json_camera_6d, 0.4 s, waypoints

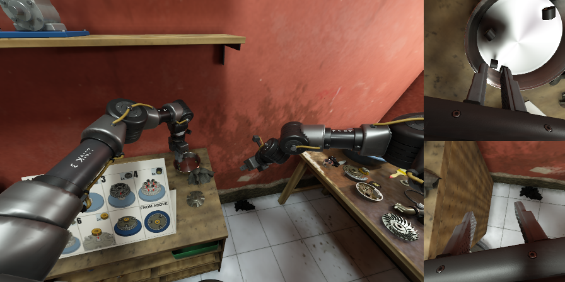R 171 119 678, -26 40 88, 86 -32 40, 55. L -179 96 765, -10 83 55, 71 44 -54, 19. Base. Camera 621, 0 -78 -63
{"right": {"position": [0.171, 0.119, 0.678], "rotation": [-0.446, -0.855, 0.264, 0.857, -0.323, 0.400], "gripper": 0.055}, "left": {"position": [-0.179, 0.096, 0.765], "rotation": [0.692, -0.335, 0.639, 0.715, 0.443, -0.542], "gripper": 0.019}, "base": [0.000, 0.000, 0.000]}

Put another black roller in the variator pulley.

{"right": {"position": [0.171, 0.119, 0.678], "rotation": [-0.446, -0.856, 0.264, 0.857, -0.323, 0.401], "gripper": 0.055}, "left": {"position": [-0.179, 0.119, 0.783], "rotation": [0.687, -0.344, 0.641, 0.721, 0.434, -0.540], "gripper": 0.019}, "base": [0.000, 0.000, 0.000]}
